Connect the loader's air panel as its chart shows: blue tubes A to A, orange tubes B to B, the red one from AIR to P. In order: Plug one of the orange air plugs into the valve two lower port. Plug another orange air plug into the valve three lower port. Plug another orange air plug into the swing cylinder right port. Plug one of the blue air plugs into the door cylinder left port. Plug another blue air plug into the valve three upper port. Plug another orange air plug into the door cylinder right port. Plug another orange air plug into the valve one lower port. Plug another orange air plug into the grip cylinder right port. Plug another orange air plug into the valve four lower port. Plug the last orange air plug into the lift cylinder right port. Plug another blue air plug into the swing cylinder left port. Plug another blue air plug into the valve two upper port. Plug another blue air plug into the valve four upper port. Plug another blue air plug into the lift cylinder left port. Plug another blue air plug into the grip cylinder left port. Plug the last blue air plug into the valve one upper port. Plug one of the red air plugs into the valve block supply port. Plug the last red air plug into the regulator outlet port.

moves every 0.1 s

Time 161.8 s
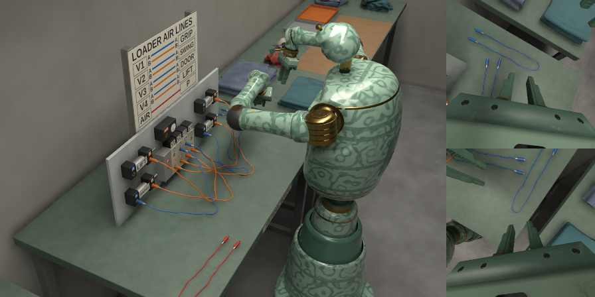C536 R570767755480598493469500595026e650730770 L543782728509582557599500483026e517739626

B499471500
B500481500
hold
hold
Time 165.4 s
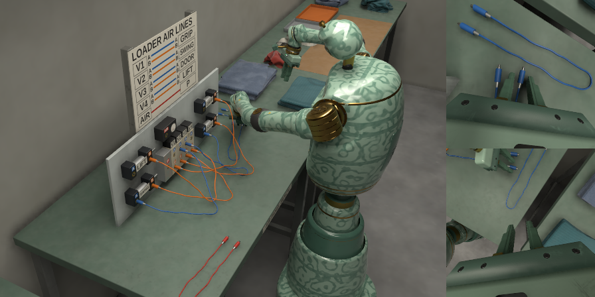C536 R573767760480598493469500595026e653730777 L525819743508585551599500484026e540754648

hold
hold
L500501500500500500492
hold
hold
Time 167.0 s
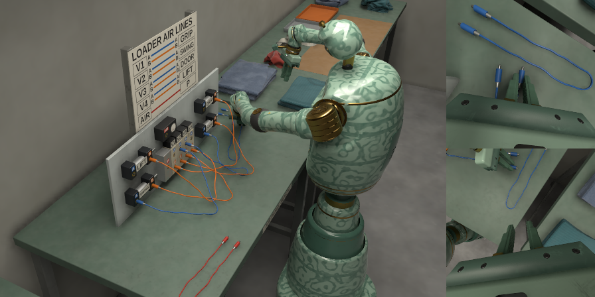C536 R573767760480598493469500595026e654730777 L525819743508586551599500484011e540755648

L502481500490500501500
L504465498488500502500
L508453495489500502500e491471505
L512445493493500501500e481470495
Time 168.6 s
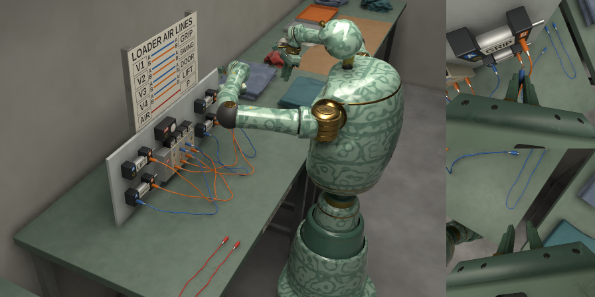C536 R573767760480598493469500595026e654730777 L503766693478589539587500549011e508722603

L473507440502477501500
L475510439502477502500
L476512439502477502500
L478514439501477502500
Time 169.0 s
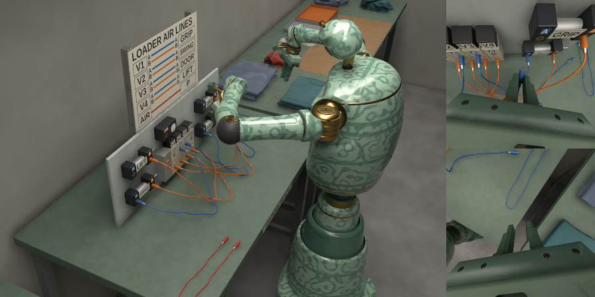C536 R573767760480598493469500595026e654730777 L493771668464587533567499575011e508723581

L478515442501478502500
L472515454501481502500
L467513470501485501500
L471509488500491501500
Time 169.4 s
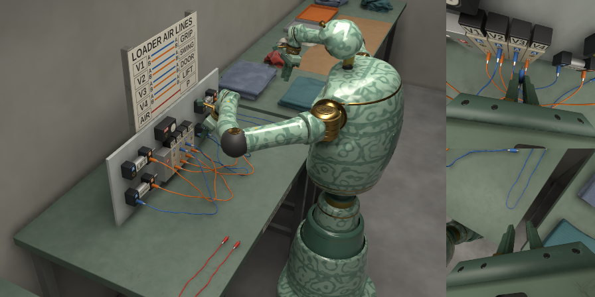C536 R573767760480598493469500595026e654730777 L480777652455586524546499589011e511726567

L480503500
L490500504
hold
L499500500
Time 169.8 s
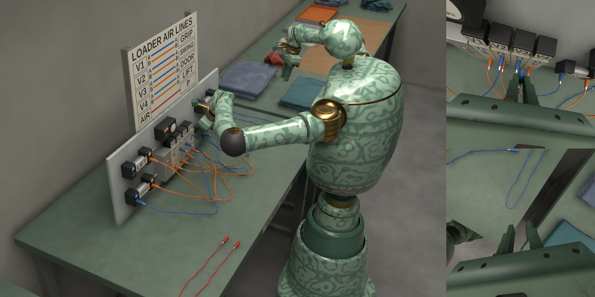C536 R573767760480598493469500595026e654730777 L476777653454585523545500589011e511727569

hold
hold
L501499500
L501500500
L502504504
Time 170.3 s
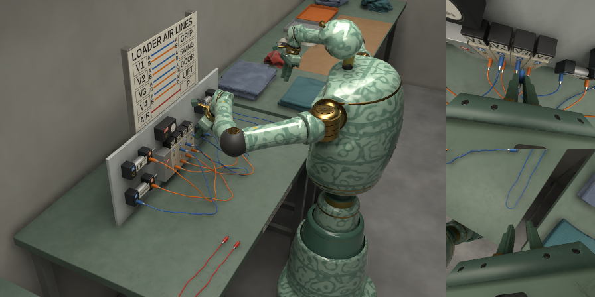C536 R573767760480598493469500595026e654730777 L476777653454585523545500589011e511727569

L503510508
L504515512500500499500
L505517513
L504517513
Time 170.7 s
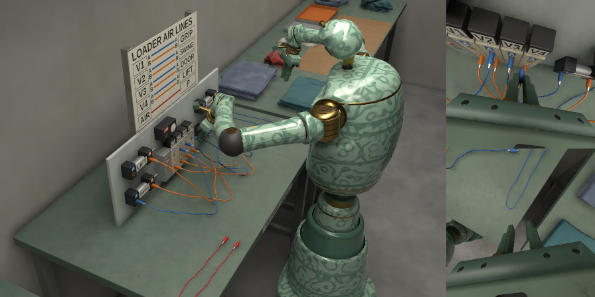C536 R573767760480598493469500595026e654730777 L478784658455586523545500589011e510730573

L503515512
L501510509
L498505506
L495501505
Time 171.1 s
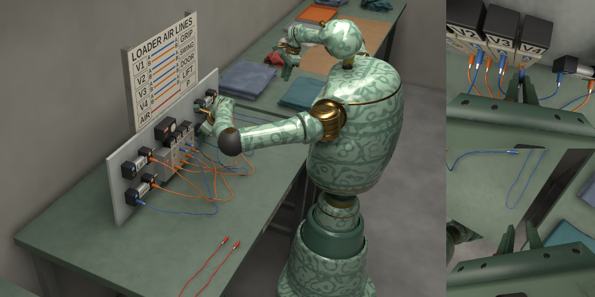C536 R573767760480598493469500595026e654730777 L477788662454586523545500589011e509733577

L494500504
L493500503
L493500503
L492499504
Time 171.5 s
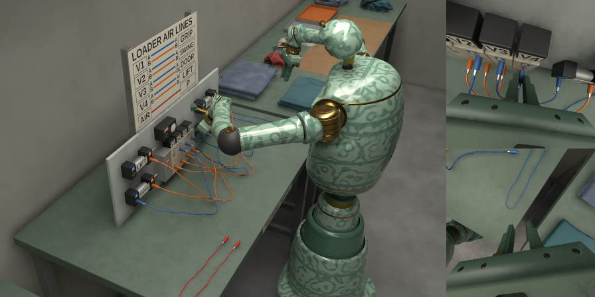C536 R573767760480598493469500595026e654730777 L475788663455586523545500589011e509733579

L490499505
L490499505500500500500
L491500504
hold
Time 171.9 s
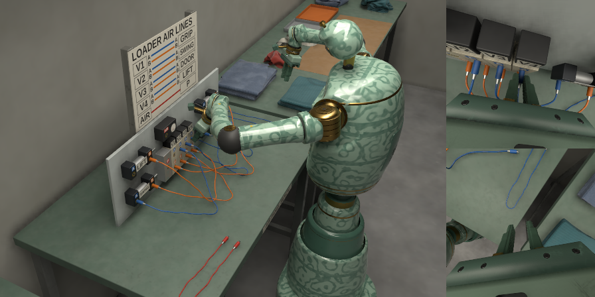C536 R574767760480598493469500595026e653730777 L473788664456587523545500589011e508733581

hold
L492499503
L490499505
hold
hold
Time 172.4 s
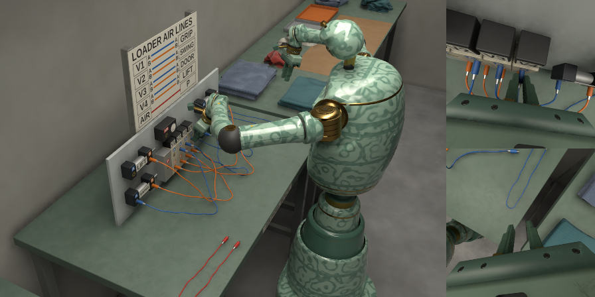C536 R574766760480598494469500595026e654730777 L473788664457587522545500589011e508733582

hold
L496499501
L502499499
L503499499
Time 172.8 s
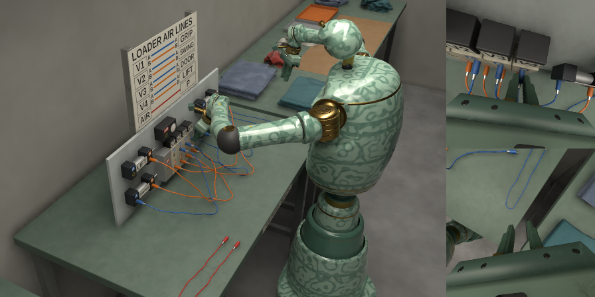C536 R573767760480598493469500595026e654730777 L473788664455586523545500589011e508733581

hold
hold
hold
L503498499500500500511
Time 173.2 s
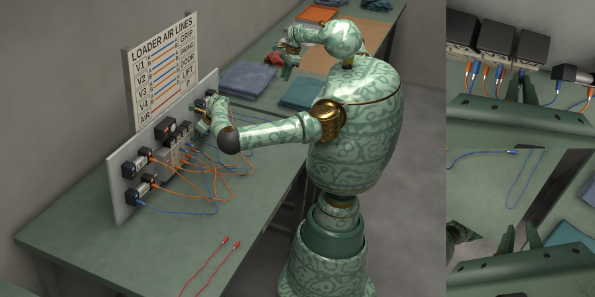C536 R573767760480598493469500595026e654730777 L473788664455586523545500589011e508733581

hold
hold
hold
L500499500
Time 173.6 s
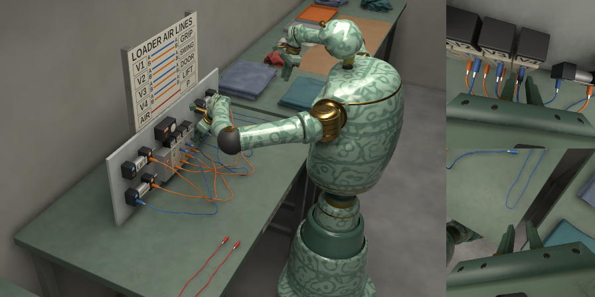C536 R573767760480598493469500595026e654730777 L474788664455586523545500589022e509733580

L504493498
L511486495500501500500e500489494
L522477495500502500500
L532473498500503501500
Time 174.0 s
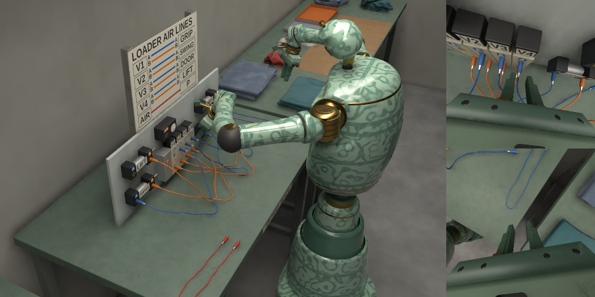C536 R573767760480598493469500595026e654730777 L480781662455586524546500589022e509729578

L541475508500506501500
L548481519501510502504
L551487528501512502500
L549491534501513502500
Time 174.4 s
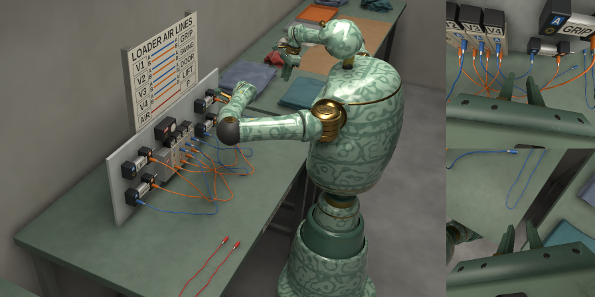C536 R573767760480598493469500595026e654730777 L500773671456584532559500581026e508725582

L545492540502514502500
L540491545503515502500
L534490549503515502500
L529489553503515503500
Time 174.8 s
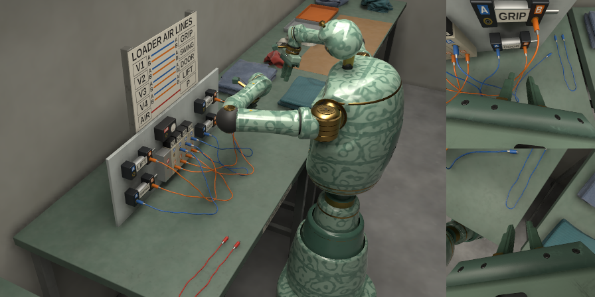C536 R573767760480598493469500595026e653730777 L516770691461581543575500567026e507724599

L524490555503515503500
L520491557503516502500
L514491558504516501500
L508493559504515501500
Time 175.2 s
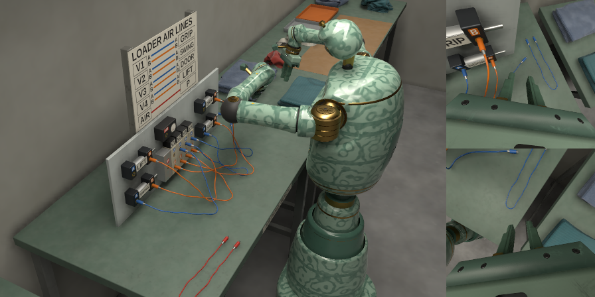C536 R573767760480598493469500595026e653730777 L524766715470579554588500548026e511726617

L501501557504513502500
L496511554504512502500
L491529541504509501500
L487542527503505500500
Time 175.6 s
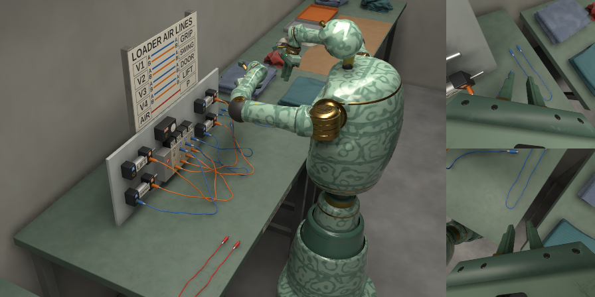C536 R573767760480598493469500595026e653730777 L522774735478576561594500534026e518733631

L485547514e509527507
L487543507
L490532504
L494522502
